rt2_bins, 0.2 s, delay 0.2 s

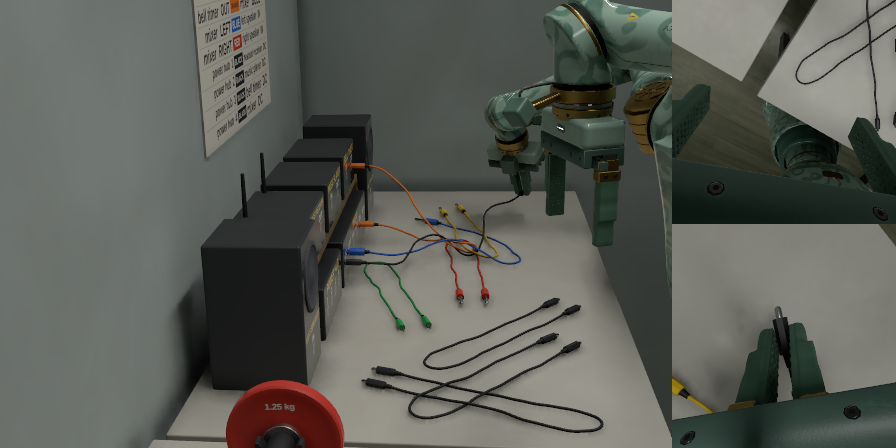R 142 -717 68, -32 -32 -89, -70 71 0, 11. L 470 213 302, 0 0 -100, 0 -100 0, 110. Base. Camera 934 1148 622, -19 -94 -30, -98 21 -4

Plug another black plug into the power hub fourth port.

0 156 154 142 127 129 162 255 128 128 128 128 128 128 0 128 128 128
